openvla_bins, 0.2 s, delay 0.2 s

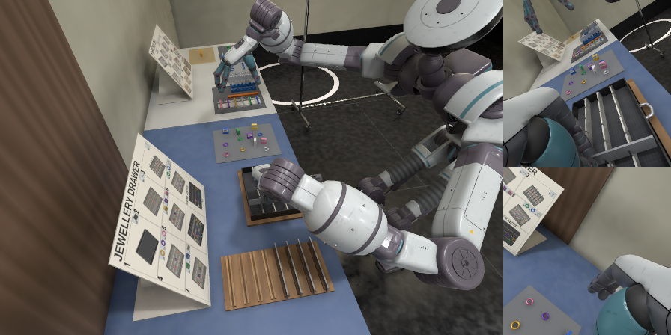R -45 -313 1093, 5 73 68, -96 23 -17, 119, tips 21 -13 152, 30 130 154, 6 130 155. L 46 93 906, 0 67 74, 37 69 -62, 0, tips 22 -48 153, 25 -66 155, 9 -56 79. Base. Camera 742, -5 -73 -68

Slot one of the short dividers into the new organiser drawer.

128 128 128 128 128 128 255 128 128 128 128 128 128 128 128 128 127 133 131 129 130 126 0 128 128 128 128 128 128 128 128 128 128 128 128
